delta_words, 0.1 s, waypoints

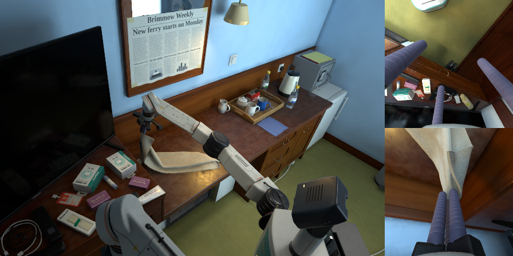R -194 945 1117, -21 96 16, 26 21 -94, 9. L -101 724 286, 0 100 0, -7 0 -100, 116. Camera 1205, 6 62 78, 100 -9 0

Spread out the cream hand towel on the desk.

R right 14 down 34 near 16 tipnear 2 ccw 5 tipright 4 close 4 L right 0 tipaway 0
